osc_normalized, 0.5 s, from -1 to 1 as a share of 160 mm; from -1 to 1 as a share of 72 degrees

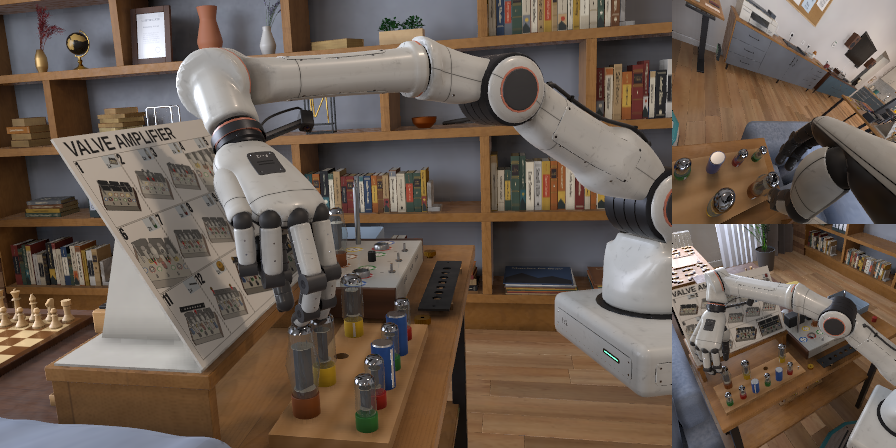R 675 282 937, 0 0 -100, -40 92 0, 41, tips 21 35 177, 34 98 178, 9 98 178, -14 57 93, -30 56 85. Base. Camera 700 1028 1178, -10 -98 -20, -99 12 -6

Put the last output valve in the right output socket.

[-0.009, 0.013, -0.158, 0.000, 0.000, 0.000, 0.40, 0.000, 0.000, 0.000, 0.000, 0.000, 0.000, 0.000, 0.000, 0.000, 0.000, 0.000, 0.000, 0.000, 0.000, 0.000, 0.000, 0.000, 0.000]
